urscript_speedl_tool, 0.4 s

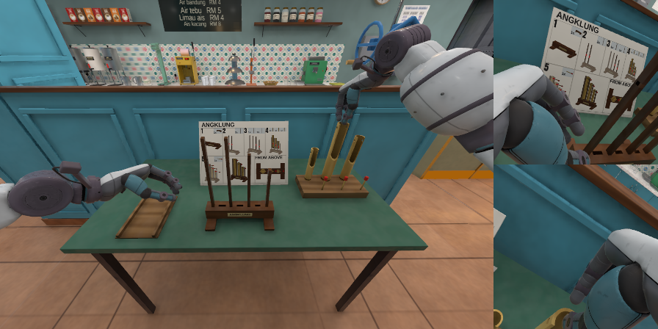R 374 199 638, 0 100 0, -1 0 100, 4, tips 21 40 153, 24 75 154, 9 54 93. L -225 341 373, 83 56 1, 1 0 -100, 20, tips 21 -38 153, 30 -78 154, 5 -78 155. Base. Head 0 33. Camera 517, 0 55 84, 100 0 0

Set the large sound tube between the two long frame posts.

speedl(in_tool([-0.001, -0.001, 0.037, 0.00, 0.00, 0.00]), a=5) # right
rq_move(246) # right
set_thumb([0.000, 0.000, 0.000]) # right
set_index([0.000, 0.000, 0.000]) # right
set_middle([0.000, 0.000, 0.000]) # right
speedl(in_tool([0.000, 0.000, 0.000, 0.00, 0.00, 0.00]), a=5) # left
rq_move(212) # left
set_thumb([0.000, 0.000, 0.000]) # left
set_index([0.000, 0.000, 0.000]) # left
set_middle([0.000, 0.000, 0.000]) # left
set_base([0.000, 0.000, 0.000])
set_head([0.00, 0.00])
